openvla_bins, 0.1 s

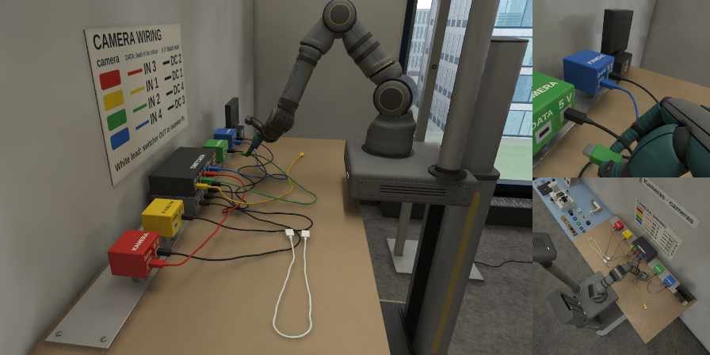R -58 -84 1220, -57 71 41, 14 -41 90, 4, tips 14 27 104, 13 51 106, 6 38 53. Base. Camera 495, 1 -91 -41

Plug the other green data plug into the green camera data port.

122 128 129 129 128 128 0 128 128 128 128 128 128 128 128 128 128 128 128
